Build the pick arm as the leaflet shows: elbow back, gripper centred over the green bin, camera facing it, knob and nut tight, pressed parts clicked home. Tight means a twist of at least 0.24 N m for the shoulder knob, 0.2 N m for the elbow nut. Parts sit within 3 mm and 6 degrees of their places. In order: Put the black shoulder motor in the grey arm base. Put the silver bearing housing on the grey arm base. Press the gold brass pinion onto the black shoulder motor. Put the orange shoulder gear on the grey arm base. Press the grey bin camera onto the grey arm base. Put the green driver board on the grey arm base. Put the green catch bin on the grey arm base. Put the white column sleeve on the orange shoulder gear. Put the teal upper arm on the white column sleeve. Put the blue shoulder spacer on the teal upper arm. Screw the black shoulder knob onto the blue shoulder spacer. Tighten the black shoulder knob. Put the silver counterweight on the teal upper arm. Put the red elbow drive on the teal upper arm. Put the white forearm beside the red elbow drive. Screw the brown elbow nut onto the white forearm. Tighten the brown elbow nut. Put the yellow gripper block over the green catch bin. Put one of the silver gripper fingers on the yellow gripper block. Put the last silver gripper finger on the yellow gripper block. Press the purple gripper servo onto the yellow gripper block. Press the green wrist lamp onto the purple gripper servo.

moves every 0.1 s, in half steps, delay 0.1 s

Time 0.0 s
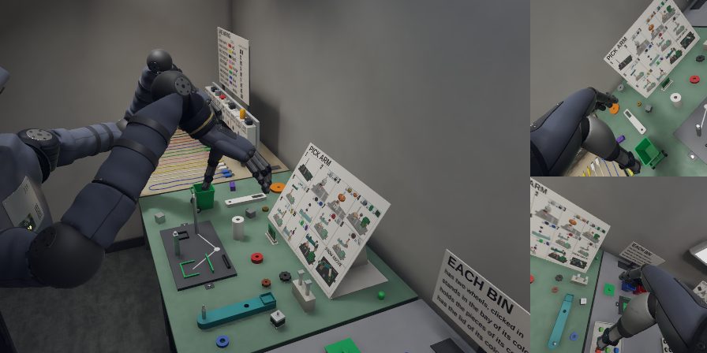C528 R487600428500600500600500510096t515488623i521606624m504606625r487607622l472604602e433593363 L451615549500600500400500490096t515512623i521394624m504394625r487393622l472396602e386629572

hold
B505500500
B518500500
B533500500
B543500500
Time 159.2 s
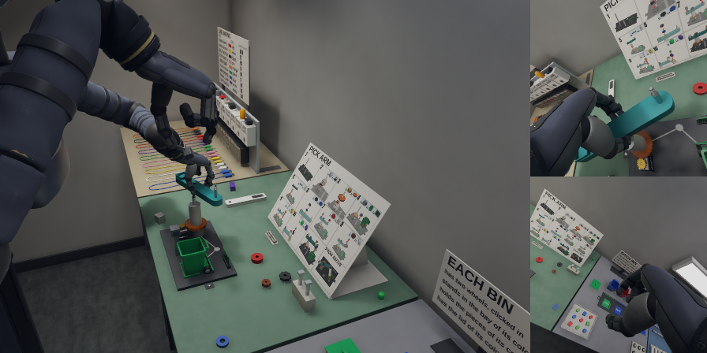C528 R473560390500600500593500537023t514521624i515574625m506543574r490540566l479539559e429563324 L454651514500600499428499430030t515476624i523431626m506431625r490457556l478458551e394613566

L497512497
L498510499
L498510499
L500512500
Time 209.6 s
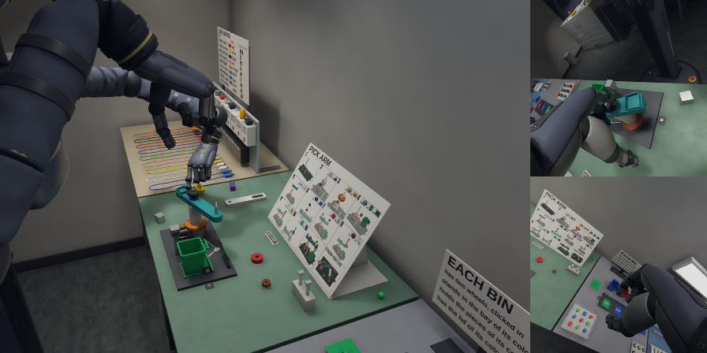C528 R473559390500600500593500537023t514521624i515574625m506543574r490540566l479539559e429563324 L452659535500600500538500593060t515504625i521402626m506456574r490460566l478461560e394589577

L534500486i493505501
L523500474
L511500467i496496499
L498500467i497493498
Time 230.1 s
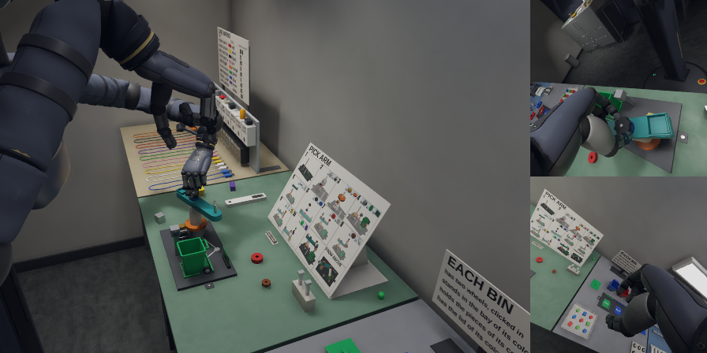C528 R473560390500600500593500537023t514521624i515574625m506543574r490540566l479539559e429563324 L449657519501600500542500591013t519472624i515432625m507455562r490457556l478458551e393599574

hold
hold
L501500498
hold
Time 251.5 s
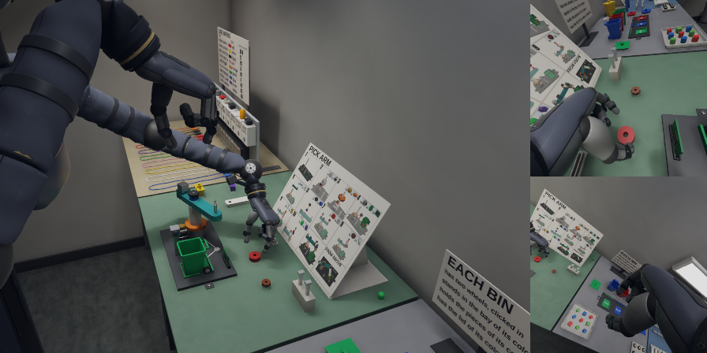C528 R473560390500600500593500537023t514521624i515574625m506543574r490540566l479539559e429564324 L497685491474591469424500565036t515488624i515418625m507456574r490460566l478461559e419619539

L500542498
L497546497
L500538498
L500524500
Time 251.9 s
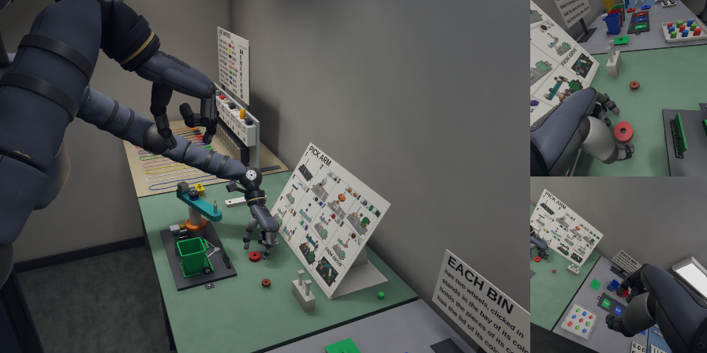C528 R473560390500600500593500537023t514521624i515574625m506543574r490540566l479539559e429564324 L496693491473591469424500565036t515488624i515418625m507456574r490460566l478461559e420622533

hold
hold
hold
Lt499495500i500505500
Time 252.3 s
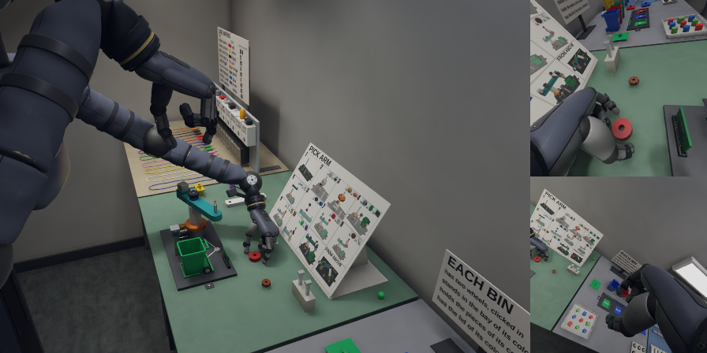C528 R473560390500600500593500537023t514521624i515574625m506543574r490540566l479539559e429564324 L496695491474591469424500565036t515488624i515418625m507456574r490460566l478461559e421622532

hold
Li500505500
Lt500496500i500505500
hold
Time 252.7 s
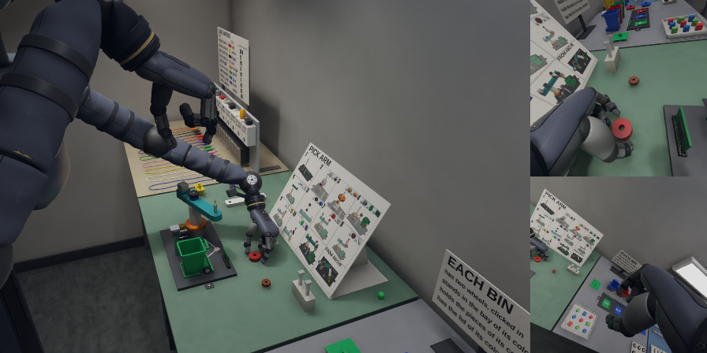C528 R473560390500600500593500537023t514521624i515574625m506543574r490540566l479539559e429564324 L496695491474591469424500565030t515484624i515423625m507456574r490460566l478461559e421622532

Lt500496500i500504500
Lt500496500i500504500
Li500504500
Lt500496500i500504500
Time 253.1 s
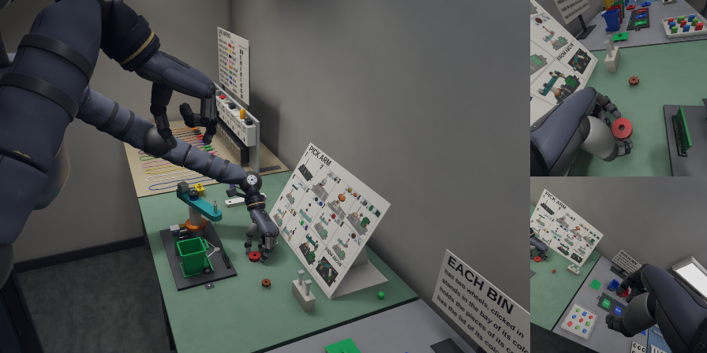C528 R473560390500600500593500537023t514521624i515574625m506543574r490540566l479539559e429564324 L496695491474591469424500565023t515481624i515428625m507456574r490460566l478461559e421622532

Lt500496500i500504500
Li500504500
Lt499501500i500504500
Lt500495499i501505499r500500499
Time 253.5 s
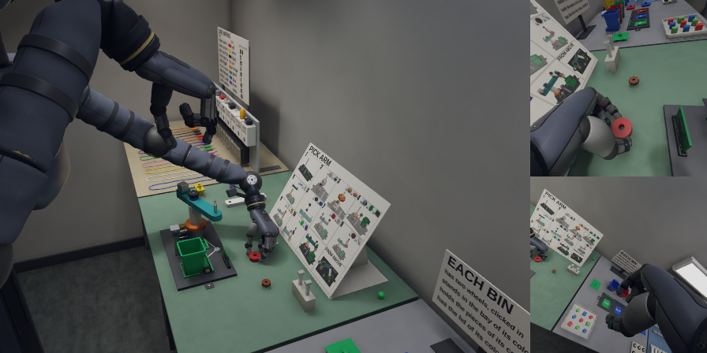C528 R473560390500600500593500537023t514521624i515574625m506543574r490540566l479539559e429564324 L496695491474591469424500565020t516479624i515431625m507456574r490460566l478461559e421622532

Lt500488497i501511497m500500497r500500497l501500498
Lt501481496i502515496
Lt500488498i501509498m500500497r500500497l501500497
Lt500493499i501505499m500500497r500500497
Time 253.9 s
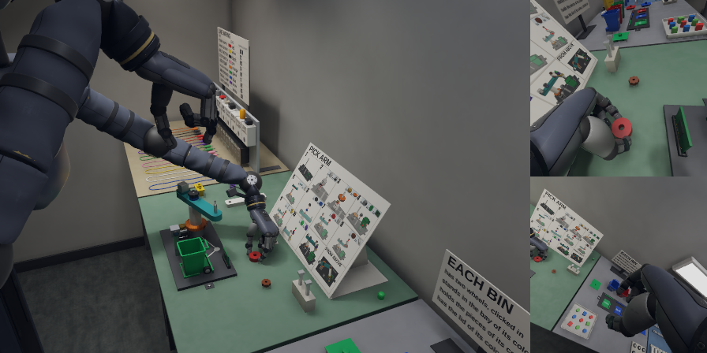C528 R473560390500600500593500537023t514521624i515574625m506543574r490540566l479539559e429564324 L496695491474591469424500565018t515477624i515432625m507456571r490460563l479461557e421622532

L498486500t500494499m500500497l500500498
L498462500m500500497r500500497l500500498
L497436505t501494499m500500497l500499498e485482551
L496416507500498500500e486472561
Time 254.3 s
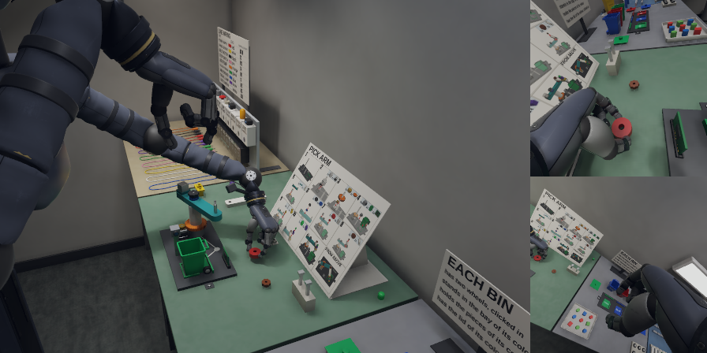C528 R474560390500600500593500537023t514521624i515574625m506543574r490540566l479539559e429564324 L496687491474591469424500565018t515477624i515432625m507456568r490460560l479460554e418620538

L490404509t501493499i501507498m500500497r500499498l500499498e480468564
L477400507500496500500t501491499i501509498m500500497r500499498l500499498e474468566
L465400508500494500500t501489498i501511497r500499498e465468568
L455406511500494500500t501487497i501512497m500499498r500499498l500499498e460468567
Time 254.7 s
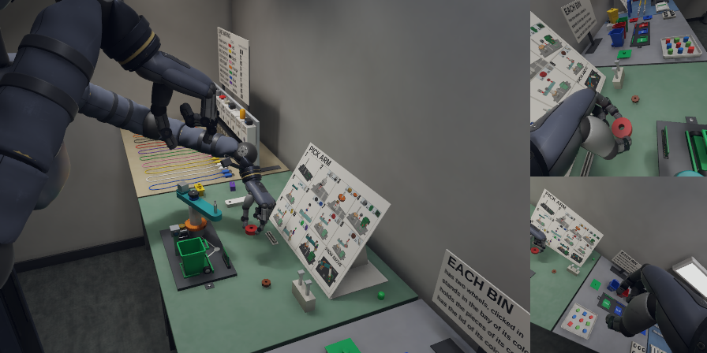C528 R474560390500600500593500537023t514521624i515574625m506543574r490540566l479539559e429564324 L492666493476592469422500562018t515477624i515432625m507456564r490459558l478459552e413613553

L444414513498492500500t501486497i502514497e454468564
L434422518498490500500t501484496i502515496r500499499
L427430521500490500500i503515496r499499499
L419440523500490502500t501483496i503517495
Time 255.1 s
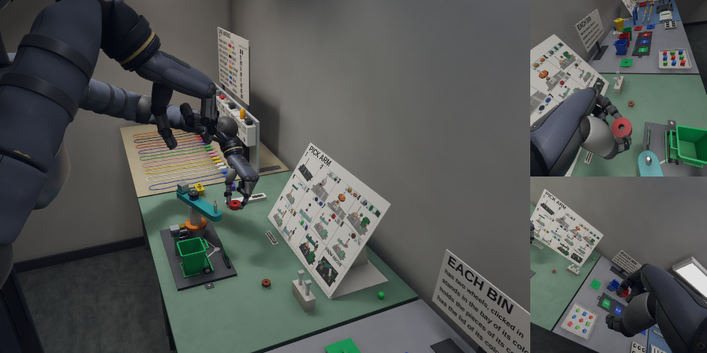C528 R473560390500600500593500537023t514521624i515574625m506543574r490540566l479539559e429563324 L478649497479592468417501556018t515477624i515432625m507455563r490458556l478458551e400606567

L430466519499492502500
L457506510498494500500
L480524503
Lt502485497i502515496r500499500
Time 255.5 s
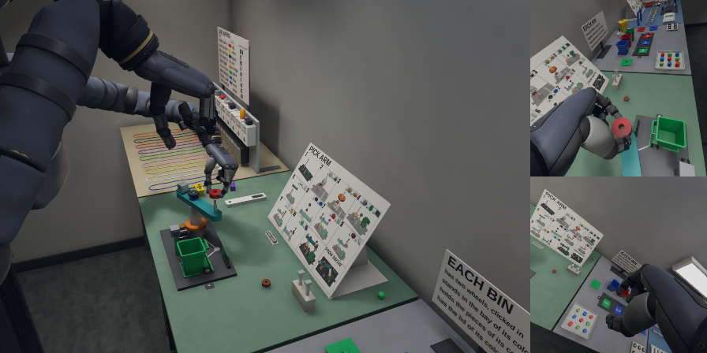C528 R473560390500600500593500537023t514521624i515574625m506543574r490540566l479539559e429564324 L467647499480592466414501552018t515477624i515432625m507455563r490458556l478458551e391603574

L500504500500500502500t501491498i501510498
Lt501493499i501508499
hold
L500500500l500500501
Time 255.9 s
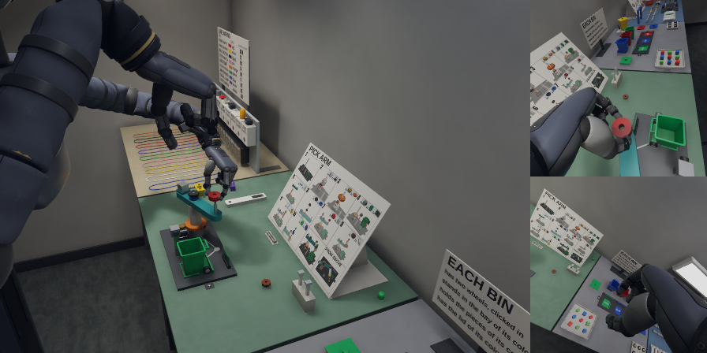C528 R473560390500600500593500537023t514521624i515574625m506543574r490540566l479539559e429563324 L467647499479592466414500552019t516477624i515432626m507455563r490457556l478458551e391603573

L500504498
L501508498
L501510498
L500510500
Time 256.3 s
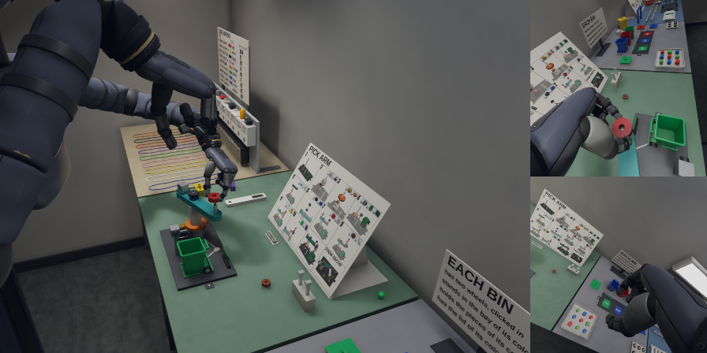C528 R473560390500600500593500537023t514521624i515574625m506543574r490540566l479539559e429563324 L467649499479592466414500552019t516478624i516432626m507455563r490457556l478458551e391604573

L500510500
L500510502
L500510502
L498510500
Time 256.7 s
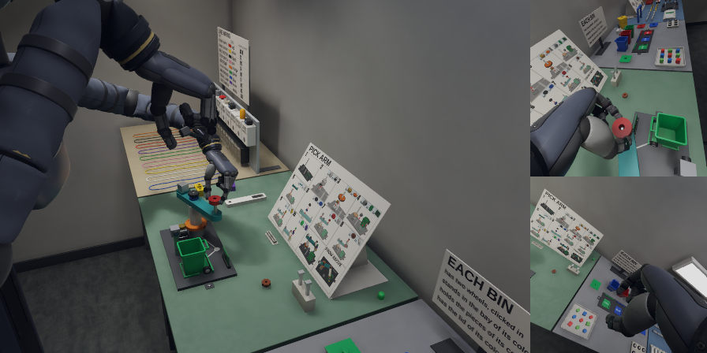C528 R473560390500600500593500537023t514521624i515574625m506543574r490540566l479539559e429563324 L467651499479592466414500552019t516478624i516432626m507455563r490457556l478458551e391605573

L498512500
L499510502
L498510500
L498510500502500500500t501491498i500509497
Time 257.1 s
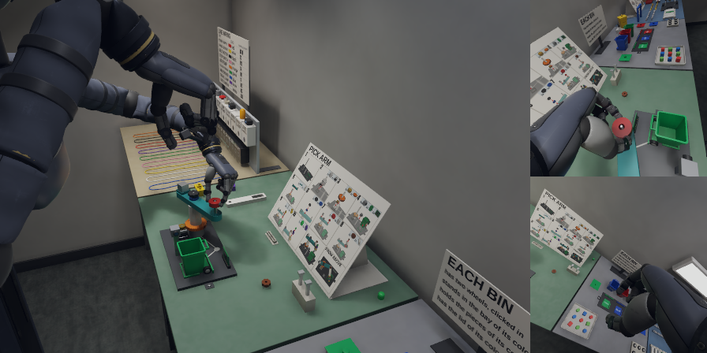C528 R473560390500600500593500537023t514521624i515574625m506543574r490540566l479539559e429563324 L467653499480592466414500552018t516477624i516432626m507455563r490457556l478458551e390605572

Lt502489498i501511497
Lt501491498i501510497l501500500
Lt501493499i501509498
hold
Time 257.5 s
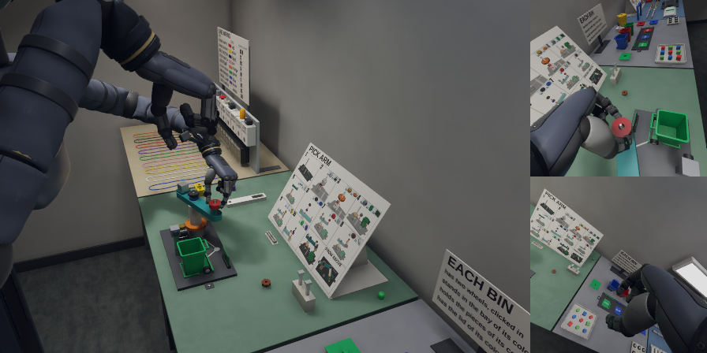C528 R473560390500600500593500537023t514521624i515574625m506543574r490540566l479539559e429563324 L467654499480592467415500552018t516477624i515432625m507455563r490457556l478458551e390606572

L500504500t500493499
L500512500t500492498
L500520500500500498500
L502524501m500500501
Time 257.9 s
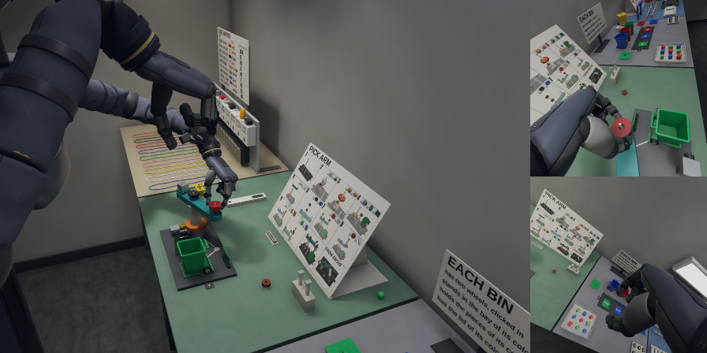C528 R473560390500600500593500537023t514521624i515574625m506543574r490540566l479539559e429563324 L467657499480592467415500552018t516477624i515432625m507455563r490457556l478458551e390607572

L502518501t500492499
hold
hold
hold
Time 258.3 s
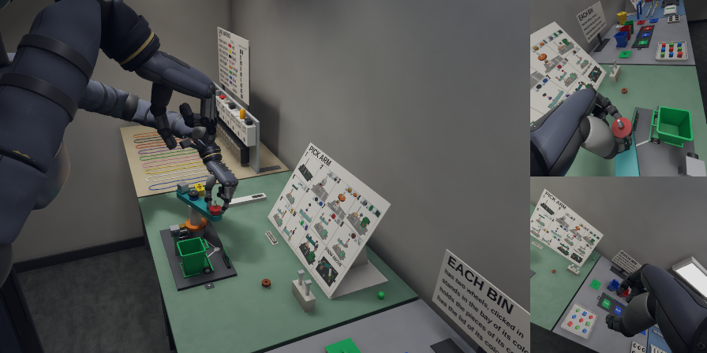C528 R473560390500600500593500537023t514521624i515574625m506543574r490540566l479539559e429563324 L468659499481592467415501552019t516477625i515432625m507455564r490457556l478458551e390608571

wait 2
L500500500t500496499i501504499
Lt500501500i500501500
Lt500502500i500498500
Lt500503500i500497500
Lt500503500i500496500
L500500500t500506500i500493500m500501503r500501502l500501501
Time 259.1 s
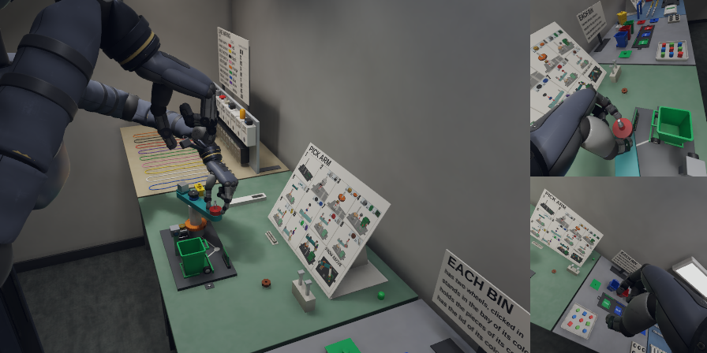C528 R473560390500600500593500537023t514521624i515574625m506543574r490540566l479539559e429563324 L468659499481592467414501552024t516481625i515428625m507455564r490457556l478458551e390608571

Lt499504500i500494500m500501505r500500504l500500503
Lt499502500m500501507r500501504l500501504
Lm499500506
Lm499500505r500503504l501503504
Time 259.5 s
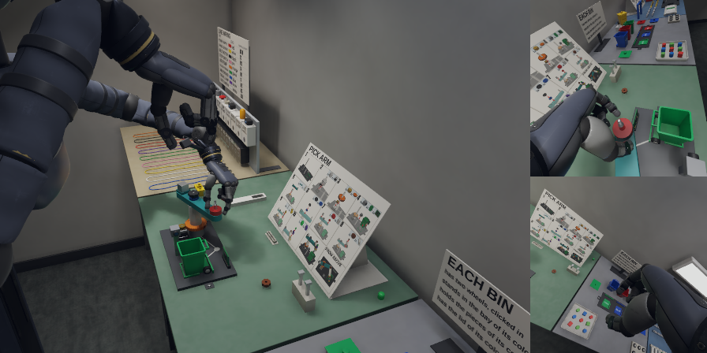C528 R473560390500600500593500537023t514521624i515574625m506543574r490540566l479539559e429563324 L468659499481592467414501552029t515484625i515423625m506456572r490458561l478459555e390608571

L500486500r500502505l501502503
L500462500m500500502l501501503
L500448508500492500500
L500452518502478500500r500500501l500500502
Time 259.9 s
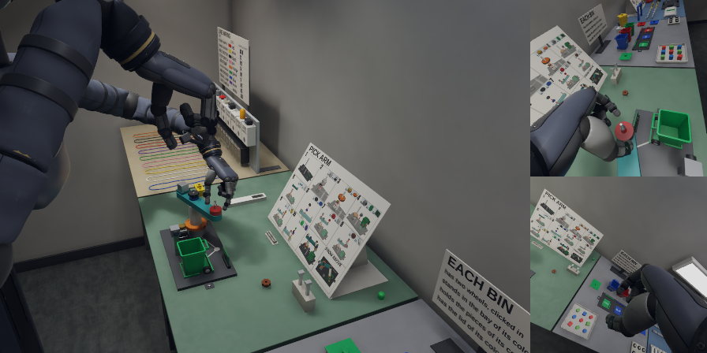C528 R473560390500600500593500537023t514521624i515574625m506543574r490540566l479539559e429563324 L468652500481592466413501550029t515484625i515423625m506456574r490460565l479461559e390605573

L503470528506470501500r500500501l500500501e482472521
L504494534506466501500
L504512536504464501500
L502518534506464501500
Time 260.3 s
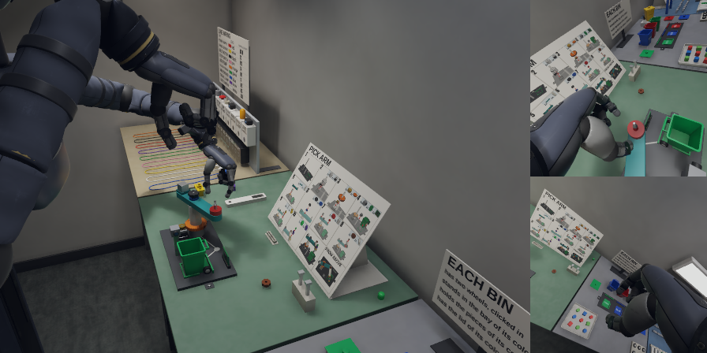C528 R473560390500600500593500537023t514521624i515574625m506543574r490540566l479539559e429564324 L469650507490594466404499526029t515484625i515423625m506456574r490460566l478461560e385601576

L500518535506464501500
L500516535506464501500
L502514534506464501500
L504514532506464501500
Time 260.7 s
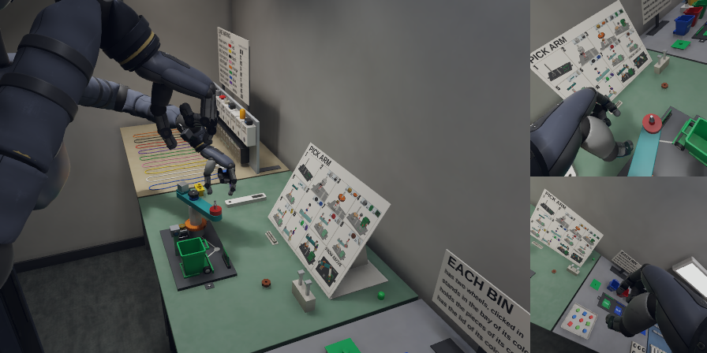C528 R473560390500600500593500537023t514521624i515574625m506543574r490540566l479539559e429564324 L470653515498595469400498499029t515484625i515423625m506456574r490460566l478461560e381602577

L504516534506464501500
L502516534506464501500
L502516534507464503500
L504516532507464503500
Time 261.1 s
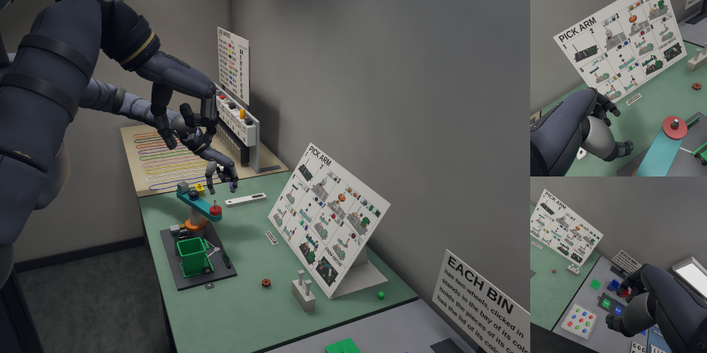C528 R473560390500600500593500537023t514521624i515574625m506543574r490540566l479539559e429564324 L471657523505596474404497472029t515484625i515423625m506456574r490460566l478461560e379605576

L504516532505464503500
L502516534505464503500
L502516536507464503500e508510492
L506516534507466503500
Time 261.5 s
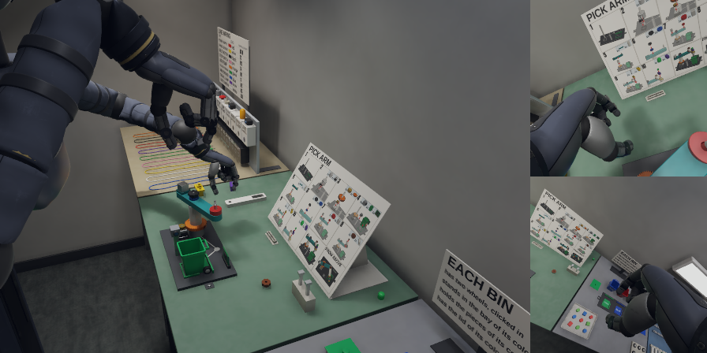C528 R473560390500600500593500537023t514521624i515574625m506543574r490540566l479539559e429564324 L471661530510597480416497446029t515484625i515423625m506456574r490460566l478461560e380608574

L508514533505466503500
L506514534503464505500
L505514532505464505500
L507516529505464505500
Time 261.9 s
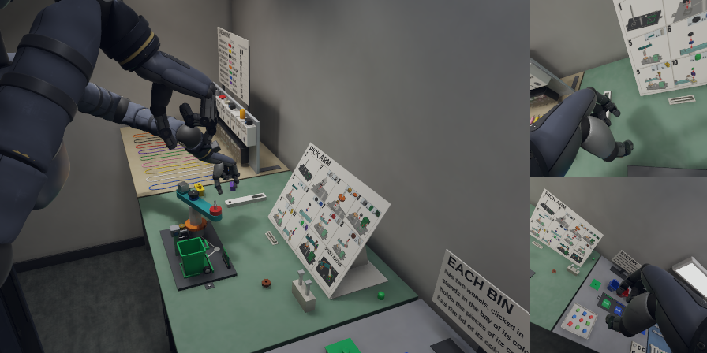C528 R473560390500600500593500537023t514521624i515574625m506543574r490540566l479539559e429563324 L473664538511598486433497426029t515484625i515423625m506456574r490460566l478461560e383612571

L505518532503464505500
L506518534503464503500
L506518534503464503500
L504516534503464505500
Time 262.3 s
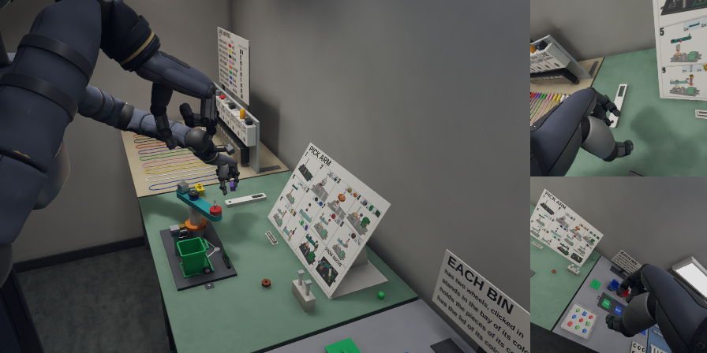C528 R473560390500600500593500537023t514521624i515574625m506543574r490540566l479539559e429563324 L475668546511599492459497409029t515484625i515423625m506456574r490460566l478461560e387616567

L504514534504464507500e527508483
L504516534501464506500e527506485
L504516536501464506500
L504512536501464506500
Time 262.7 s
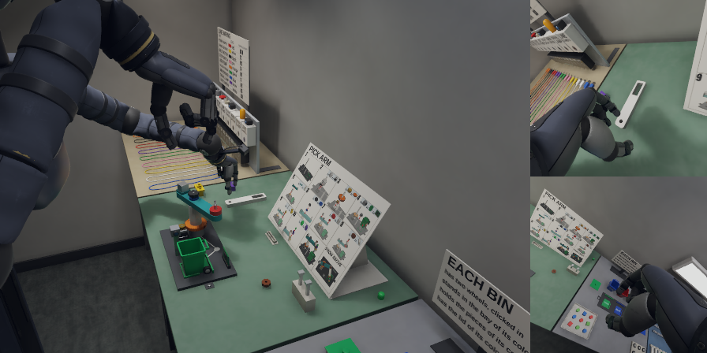C528 R473560390500600500593500537023t514521624i515574625m506543574r490540566l479539559e429564324 L475671553509600495482497402029t515484625i515423625m506456574r490460566l478461560e393618563

L506512534503464505500
L506514534504464507500
L508514533502464508500
L506516534501466506500
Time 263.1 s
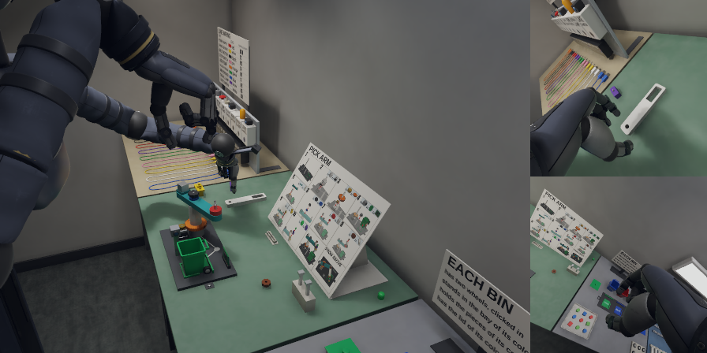C528 R473560390500600500593500537023t514521624i515574625m506543574r490540566l479539559e429564324 L477675562504600498514498401029t515484625i515423625m506456574r490460566l478461560e399620558

L505520532501466506500
L505530532501466506500
L506538525501472504500
L502544518502480501500
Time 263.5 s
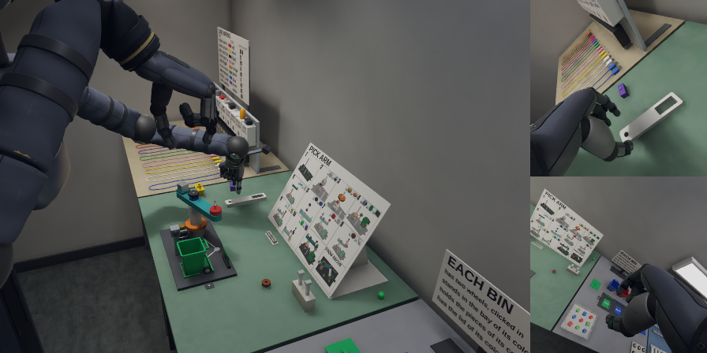C528 R473560390500600500593500537023t514521624i515574625m506543574r490540566l479539559e429564324 L478681568500600499534499406029t515484625i515423625m506456574r490460566l478461560e407620552

L500536510502490501500
L501516504
hold
hold
